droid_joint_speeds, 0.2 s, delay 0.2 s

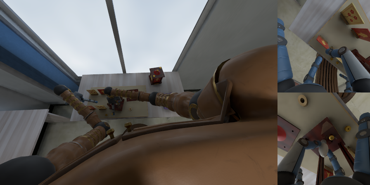R joints 9 26 -71 74 24 -84 -11, 527 98 838, 0 0 -100, 37 93 0, 30, tips 0 -25 178, 139 0 163, 1 24 178, -141 0 162. L joints -33 16 61 99 -14 -106 131, 576 397 970, 0 0 -100, 95 -31 0, 24, tips 0 22 179, 145 0 158, 0 -21 179, -145 0 158. Torso joints 624. Camera 95 -20 1847, 41 -15 -90, -35 -94 0

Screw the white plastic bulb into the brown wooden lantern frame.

[-0.11, -0.08, 0.23, -0.02, -0.09, -0.05, 0.72, 0.93, 0.000, 0.000, 0.000, -0.025, 0.000, 0.013, -0.007, -0.001, -0.002, 0.024, 0.000, 0.012, 0.00, 0.00, 0.00, 0.00, 0.00, 0.00, 0.00, 0.88, 0.000, 0.000, 0.000, 0.000, 0.000, 0.000, 0.000, 0.000, 0.000, 0.000, 0.000, 0.000, 0.000]
